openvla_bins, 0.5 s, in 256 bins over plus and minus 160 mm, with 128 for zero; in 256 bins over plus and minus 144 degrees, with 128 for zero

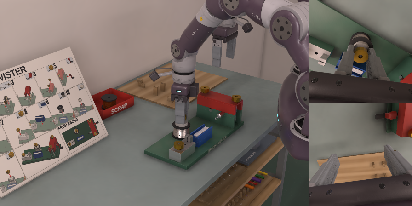R 239 -153 1784, -2 90 43, -55 35 -76, 94. L 83 43 1579, -1 91 42, 30 -40 87, 29. Base. Camera 790, 2 -90 -43

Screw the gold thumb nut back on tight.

128 128 128 128 128 128 255 128 128 127 128 128 128 121 128 128 128
